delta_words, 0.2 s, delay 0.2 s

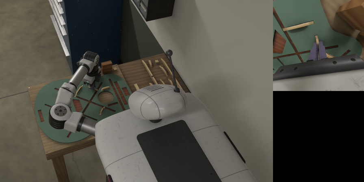R -142 1380 1104, 0 100 0, 37 0 93, 6. Base. Camera 1404, 6 78 62, 100 -7 0

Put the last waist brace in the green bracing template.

R down 3 close 6 B500500500
